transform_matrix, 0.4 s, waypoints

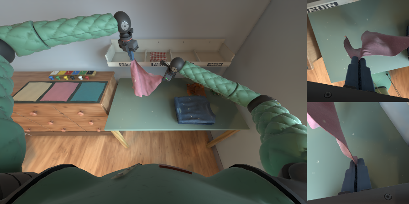R 794 -85 1083, 42 29 -86, 88 -38 30, 2. L 804 146 1251, 15 -6 -99, -44 -90 -1, 2. Base. Head 0 52. Camera 142 0 1622, 61 0 -79, 0 -100 0
right matrix: 0.235 0.877 0.420 0.794 0.878 -0.376 0.294 -0.085 0.416 0.300 -0.859 1.083; gripper: 0.002
left matrix: 0.888 -0.435 0.147 0.804 -0.432 -0.900 -0.057 0.146 0.158 -0.013 -0.987 1.251; gripper: 0.002
base: 0.000 0.000 0.000
head: 0.000 0.906

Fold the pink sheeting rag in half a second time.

right matrix: 0.169 0.927 0.334 0.802 0.940 -0.254 0.229 -0.084 0.297 0.275 -0.914 1.104; gripper: 0.000
left matrix: 0.735 -0.665 0.132 0.812 -0.659 -0.746 -0.097 0.171 0.163 -0.016 -0.986 1.232; gripper: 0.000
